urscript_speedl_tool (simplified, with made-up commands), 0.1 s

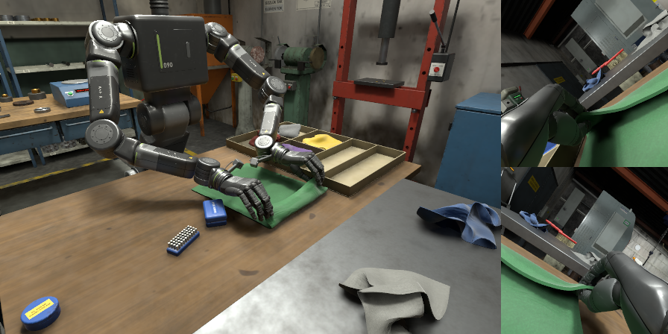R 35 436 654, 55 71 -44, 50 -71 -50, 0, tips 16 44 123, 18 58 126, 5 55 125, -13 50 122, -28 52 109. L 201 437 819, 57 71 -42, -51 70 50, 0, tips 15 -46 122, 18 -58 126, 3 -53 124, -13 -50 122, -27 -52 109. Base. Camera 1272, -1 42 91, 100 2 0

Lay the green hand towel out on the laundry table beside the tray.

right: speedl(in_tool([-0.004, 0.000, -0.004, 0.00, 0.00, 0.00]), a=5)
right: rq_move(255)
right: set_thumb([-0.014, -0.135, 0.050])
right: set_index([0.007, 0.090, 0.030])
right: set_middle([0.000, 0.050, 0.015])
right: set_ring([0.000, 0.041, 0.000])
right: set_little([0.010, 0.026, 0.000])
left: speedl(in_tool([-0.001, 0.007, -0.007, 0.00, 0.00, 0.00]), a=5)
left: rq_move(255)
left: set_thumb([-0.014, 0.131, 0.050])
left: set_index([0.002, -0.085, 0.025])
left: set_middle([0.000, -0.050, 0.010])
left: set_ring([0.000, -0.026, 0.000])
left: set_little([0.004, -0.026, 0.000])
set_base([0.000, 0.000, 0.00])
